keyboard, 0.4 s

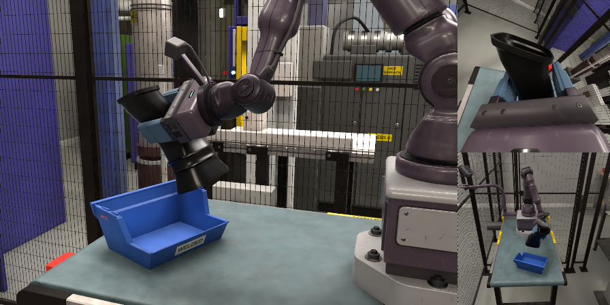R -117 103 714, -85 26 46, 26 -55 80, 62. Camera 1186, 0 22 98, 100 0 0

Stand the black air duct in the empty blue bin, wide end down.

> a17 r5 w18 i5 e6 j15 x9
